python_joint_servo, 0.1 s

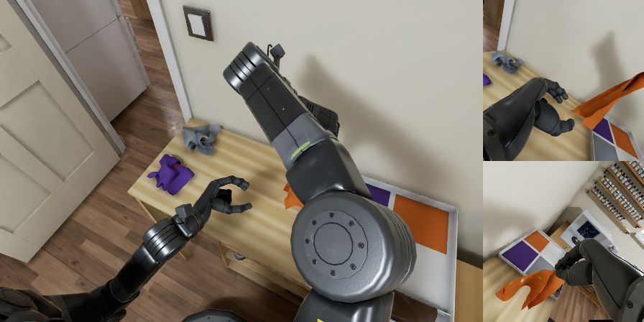R joints 122 -6 -118 52 93 -115 120, 553 -81 1171, 3 -17 -98, 18 -97 18, 0, tips 16 40 125, 25 51 126, 7 46 125, -10 43 56, -22 41 51. L joints 8 9 -26 134 -8 -64 93, 457 48 1012, 56 -75 -36, -80 -60 -1, 42, tips 15 -18 124, 24 -75 125, 6 -75 125, -10 -40 66, -21 -39 60. Torso joints 312. Base. Camera 182 -123 1613, 50 31 -81, 47 -88 -5
right.servo_j([2.123, -0.112, -2.057, 0.900, 1.623, -2.011, 2.101])
right.gripper.move(0.000)
right.move_thumb(0.016, 0.040, 0.125)
right.move_index(0.025, 0.051, 0.126)
right.move_middle(0.007, 0.046, 0.125)
right.move_ring(-0.010, 0.043, 0.056)
right.move_little(-0.022, 0.041, 0.051)
left.servo_j([0.132, 0.149, -0.446, 2.333, -0.138, -1.115, 1.622])
left.gripper.move(0.042)
left.move_thumb(0.015, -0.018, 0.124)
left.move_index(0.024, -0.075, 0.125)
left.move_middle(0.006, -0.075, 0.125)
left.move_ring(-0.010, -0.040, 0.066)
left.move_little(-0.021, -0.039, 0.060)
torso.move(0.312)
base.move(0.000, 0.000, 0.000)

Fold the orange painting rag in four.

right.servo_j([2.135, -0.208, -2.237, 0.735, 1.794, -2.013, 2.091])
right.move_thumb(0.016, 0.055, 0.119)
right.move_index(0.022, 0.044, 0.124)
right.move_middle(0.006, 0.040, 0.122)
right.move_little(-0.021, 0.041, 0.052)
left.servo_j([0.105, 0.098, -0.516, 2.337, -0.309, -1.137, 1.698])
left.move_thumb(0.015, -0.018, 0.125)
left.move_index(0.024, -0.076, 0.126)
left.move_middle(0.006, -0.076, 0.125)
